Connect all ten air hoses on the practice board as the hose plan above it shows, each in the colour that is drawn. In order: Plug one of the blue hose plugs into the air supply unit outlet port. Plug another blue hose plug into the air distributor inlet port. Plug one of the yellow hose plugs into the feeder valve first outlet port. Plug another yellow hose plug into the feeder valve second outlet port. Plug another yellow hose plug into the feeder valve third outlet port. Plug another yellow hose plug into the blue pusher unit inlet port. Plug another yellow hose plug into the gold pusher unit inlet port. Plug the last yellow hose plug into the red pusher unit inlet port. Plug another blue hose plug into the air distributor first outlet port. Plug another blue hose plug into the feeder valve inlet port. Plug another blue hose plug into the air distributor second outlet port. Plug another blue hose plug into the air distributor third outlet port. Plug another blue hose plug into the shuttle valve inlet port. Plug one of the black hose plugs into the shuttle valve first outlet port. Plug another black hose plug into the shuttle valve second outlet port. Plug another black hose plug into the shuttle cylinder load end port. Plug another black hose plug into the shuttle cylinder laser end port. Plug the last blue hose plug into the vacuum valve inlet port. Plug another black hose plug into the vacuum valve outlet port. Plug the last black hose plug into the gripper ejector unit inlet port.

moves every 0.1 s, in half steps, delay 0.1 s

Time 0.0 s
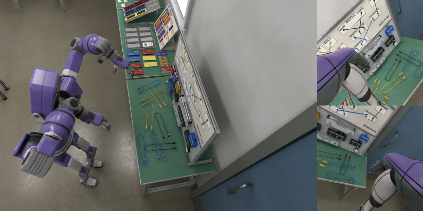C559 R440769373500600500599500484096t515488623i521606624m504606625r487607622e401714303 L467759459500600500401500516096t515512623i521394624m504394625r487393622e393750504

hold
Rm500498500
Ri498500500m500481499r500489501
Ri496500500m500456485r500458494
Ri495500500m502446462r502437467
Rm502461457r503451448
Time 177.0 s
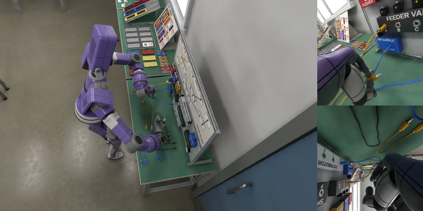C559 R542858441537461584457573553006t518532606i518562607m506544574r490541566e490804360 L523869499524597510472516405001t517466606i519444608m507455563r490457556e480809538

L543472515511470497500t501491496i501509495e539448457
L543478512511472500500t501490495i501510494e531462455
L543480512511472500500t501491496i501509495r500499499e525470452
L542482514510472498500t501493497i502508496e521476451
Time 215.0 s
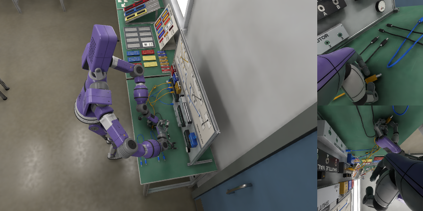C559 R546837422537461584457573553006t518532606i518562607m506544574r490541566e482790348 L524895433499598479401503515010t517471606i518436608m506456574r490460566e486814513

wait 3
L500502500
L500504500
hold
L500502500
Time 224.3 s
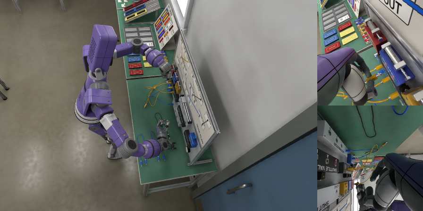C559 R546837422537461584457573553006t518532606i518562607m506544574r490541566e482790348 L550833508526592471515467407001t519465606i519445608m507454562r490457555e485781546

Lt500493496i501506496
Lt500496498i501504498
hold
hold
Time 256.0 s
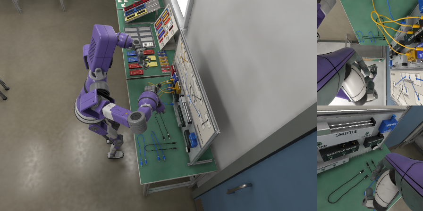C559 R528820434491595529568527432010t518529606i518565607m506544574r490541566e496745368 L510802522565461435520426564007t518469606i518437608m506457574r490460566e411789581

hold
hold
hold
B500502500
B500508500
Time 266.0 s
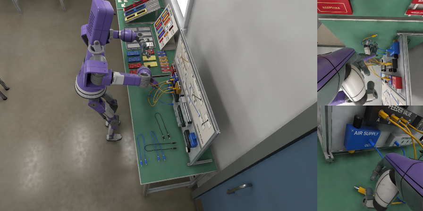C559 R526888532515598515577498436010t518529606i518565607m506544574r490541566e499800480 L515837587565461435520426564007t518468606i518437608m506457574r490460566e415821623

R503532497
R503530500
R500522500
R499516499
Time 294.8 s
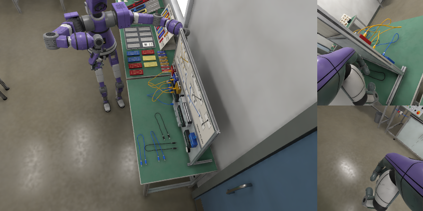C559 R415809510533594496420526446009t518530606i518564608m506544574r490540566e349749512 L579832570518598488533505594012t518472606i518434608m506456574r490460566e524792641

L519500447e508530429
L518496448e504530425
L511498458
L506494473
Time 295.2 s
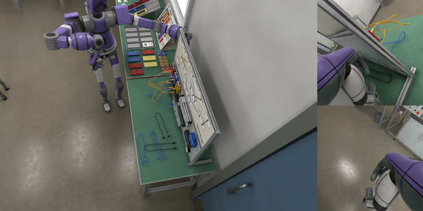C559 R416809509533594497420526446009t518530606i518564608m506544574r490540566e349750511 L583832561517598488533506594012t518472606i518434608m506456574r490460566e525797629

L502500489
hold
hold
L500502500
R500508500e501516493 L500512500e500512494
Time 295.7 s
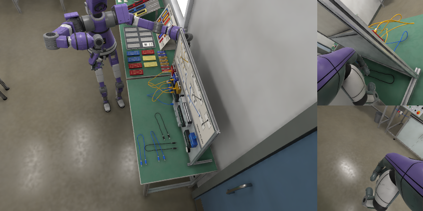C559 R416809510533594497420526446009t518530606i518564608m506544574r490540566e349749512 L583832559518598488533505594012t518472606i518434608m506456574r490460566e525797624

R501522499501500501500e503540481 L501528499501500501500e501528493
R500536497504500501500e506562470 L501542499e504540496
R500542497e507574466 L500544500503500500500e506550503
R500544500e510576468 L501542501e506552505
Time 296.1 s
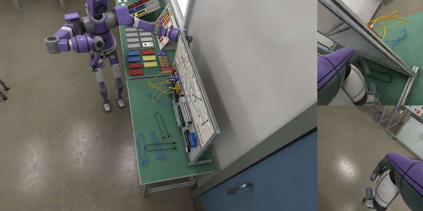C559 R416815509532595499420526446009t518530606i518564608m506544574r490540566e350762506 L583840558517598490533504594012t518472606i518434608m506456574r490460566e526805623

R499552501e511578470 L500550503e504556504
R500548500e510572474 L500546500e503552503
R500538500e510560480 L500538500e503546503
R501532501e509552484 L500532500e506542503
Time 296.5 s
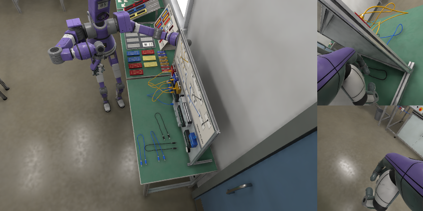C559 R416826509532595498420526446009t518530606i518564608m506544574r490540566e352777501 L583850559517598490533504594012t518472606i518434608m506456574r490460566e526817624

R500534500e509552484 L500534500e504544501
R500538500e508550486 L500536500e504544501
R500536500e507544490 L500534500e503544503
R499536501e507540490 L500536500e501544501
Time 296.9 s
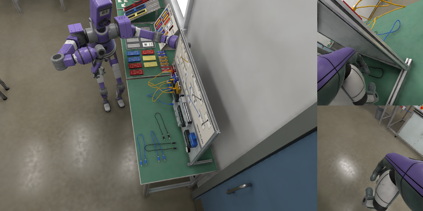C559 R416833509532595498420526446009t518530606i518564608m506544574r490540566e353786498 L583857559518598490533504594012t518472606i518434608m506456574r490460566e527824625

R499536501e505538491 L500536500e501544501
R500540500e505538491 L500540500497500500500e500546500
R500534500e505532494 L500534500e500540500
R500530500499500499500e504530496 L501532499e501536499
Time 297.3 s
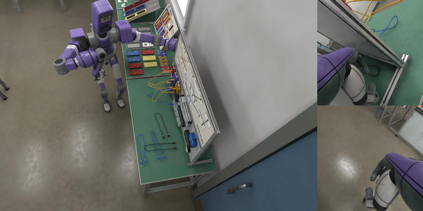C559 R415842509532595498420526446009t518530606i518564608m506544574r490540566e354796496 L583866559517598489533505594012t518472606i518434608m506456574r490460566e527836625

R500534500e505534494 L501534499e501538499
R500538500e505536494 L499536499e501542499
R500538500e505536494 L500538500e500542500
R500538500e505536494 L500538500e500542500
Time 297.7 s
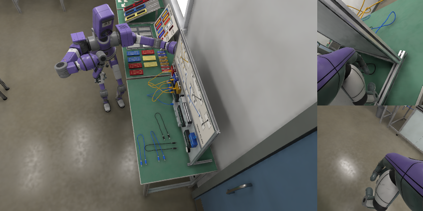C559 R416849509533594497420526446009t518530606i518564608m506544574r490540566e355804495 L583873558518598489533505594012t518472606i518434608m506456574r490460566e527845625

R500536500499500501500e505536494 L500536500e500544497
R500532500e504534496 L500532500e501542499
R500524500e503528497 L500522500499500499500e501534499
R500512500499500499500 L500512500
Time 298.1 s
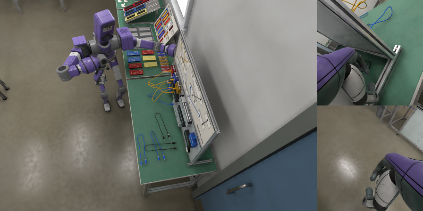C559 R415857509532595497420526446009t518530606i518564608m506544574r490540566e355811494 L583881558518598489533505594012t518472606i518434608m506456574r490460566e527853624

hold
L500500500
L500502500
hold
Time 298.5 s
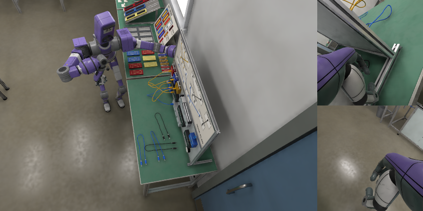C559 R416858509533594496420526446009t518530606i518564608m506544574r490540566e355811494 L583881558518598488533505594012t518472606i518434608m506456574r490460566e527854624

hold
L503502479
L507504454499500499500
L510508430
L509514416498500496500
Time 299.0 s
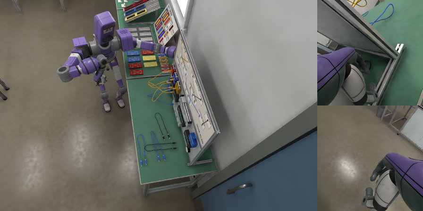C559 R415858510533594496420526446009t518530606i518564608m506544574r490540566e355811494 L584882554518598488533506594012t518472606i518434608m506456574r490460566e528853621

L508524415
L507538425
L505538447
L504528471500500497500
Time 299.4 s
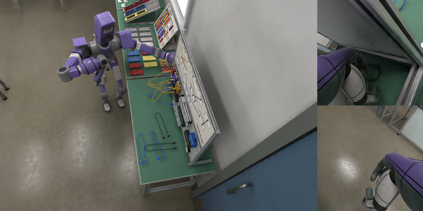C559 R415858509533594496420526446009t518530606i518564608m506544574r490540566e355811494 L586887536520597487533506594012t518472606i518434608m506456574r490460566e529854605

L504514490
hold
hold
hold
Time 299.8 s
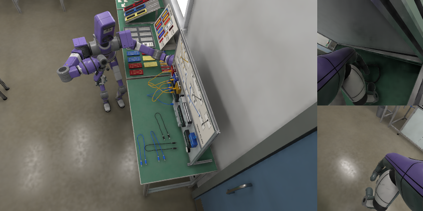C559 R416858509533594496420526446009t518530606i518564608m506544574r490540566e355811494 L587891532521597487533505594012t518472606i518434608m506456574r490460566e529855601

L501518501502500507500
L500534503505500513500
L500526500505500510500
hold
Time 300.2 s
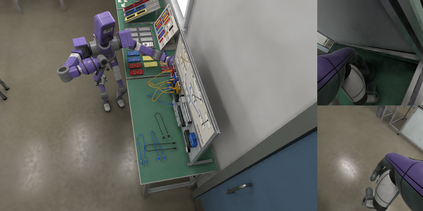C559 R416858509533594496420526446009t518530606i518564608m506544574r490540566e355811494 L587895533515598490533505594012t518472606i518434608m506456574r490460566e529854597

hold
hold
hold
L500502500
hold
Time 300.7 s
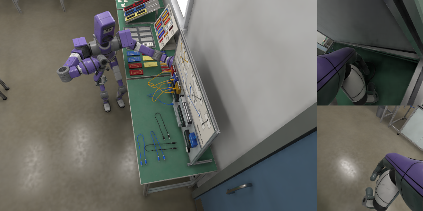C559 R416858509533594496420526446009t518530606i518564608m506544574r490540566e355811494 L587896533515598490533505594012t518472606i518434608m506456574r490460566e529854597

L500504500
hold
L500504500
hold
Lt499501501
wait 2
L500504500t500495500i500505500
hold
Li500505500
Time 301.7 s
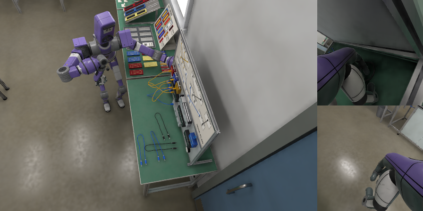C559 R415858510533594496420526446009t518530606i518564608m506544574r490540566e355811494 L587896533515598490533505594009t517470606i518436608m506456574r490460566e529854597

Li500505500
Li501505500
Lt500498500i501505500
Lt500497500i501505500
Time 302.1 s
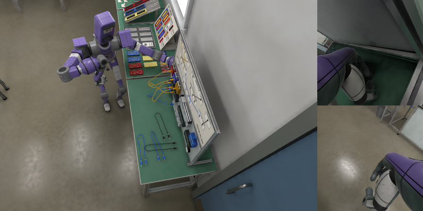C559 R415858509533594496420526446009t518530606i518564608m506544574r490540566e355811494 L587896533515598490533505594003t517467606i518441608m506456574r490460566e529854597

Lt500497500i500505500
Lt500497500i500505500
Lt500497500i500504500
Lt500497500i501504500
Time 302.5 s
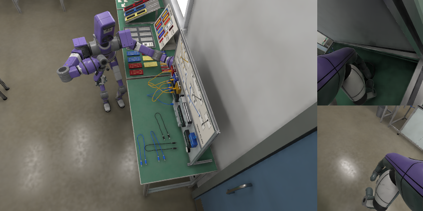C559 R415858509533594496420526446009t518530606i518564608m506544574r490540566e355811494 L587896533515598490533505594000t517464606i519446608m506457574r490460566e529854597

L500498500t500497500i501504499
L499492501t500496500i501504499
L499486501t500495500i500504499
L500482500t500499499i500501499
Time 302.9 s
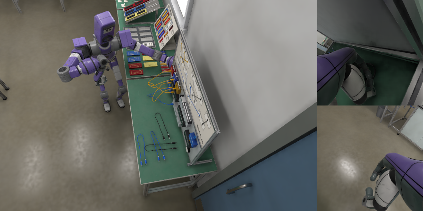C559 R416858509533594496420526446009t518530606i518564608m506544574r490540566e355811494 L586895533515598490533505594000t518462607i520448608m506456574r490460566e529854597

L500480500t500496497i500504497
L500480500t501494496i501507496m500500497r500500498
L500484500t501492495i502508495r500500497
L500492500m500500497r500500497
